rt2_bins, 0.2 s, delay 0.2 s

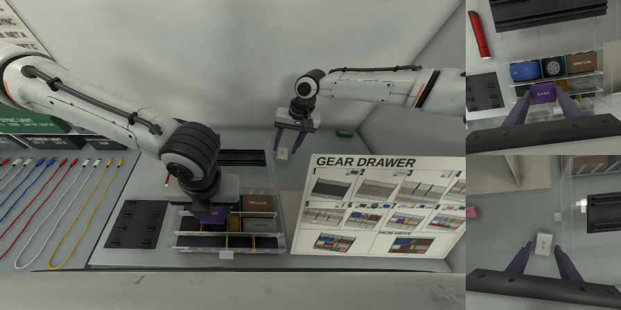R 540 -202 53, 0 0 -100, 25 97 0, 58. L 276 55 100, 1 1 -100, -2 -100 -1, 63. Base. Head 0 52. Camera 145 0 517, 62 0 -79, 0 -100 0

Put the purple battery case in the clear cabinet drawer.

0 128 128 128 128 128 128 139 127 127 124 128 128 128 143 128 128 128 128 128
